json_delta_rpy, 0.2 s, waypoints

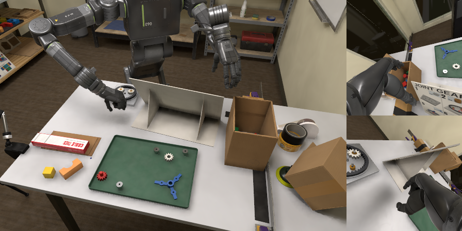R 368 -299 98, 0 0 -100, 19 98 0, 29, tips 15 17 124, 15 77 125, 6 44 74, -10 40 66, -21 40 59. L 622 83 352, 0 0 -100, -100 0 0, 96, tips 15 12 123, 21 -106 124, 4 -106 125, -13 -107 122, -28 -104 102. Base. Camera 1291 -379 871, -69 28 -67, 36 93 2

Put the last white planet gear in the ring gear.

{"right": {"position": {"x": 65.9, "y": -15.9, "z": 1.3}, "rotation": {"roll": -0.1, "pitch": -0.4, "yaw": -10.5}, "thumb": {"thumb_x": 0.1, "thumb_y": 0.1, "thumb_z": 0.0}, "index": {"index_x": 0.0, "index_y": -0.2, "index_z": 0.0}, "middle": {"middle_x": -0.2, "middle_y": 0.2, "middle_z": 0.1}, "ring": {"ring_x": 0.0, "ring_y": 0.0, "ring_z": 0.1}, "little": {"little_x": -0.1, "little_y": -1.0, "little_z": 0.8}}, "left": {"position": {"x": -0.3, "y": -0.1, "z": -0.6}, "rotation": {"roll": 0.0, "pitch": 0.1, "yaw": 0.0}}}
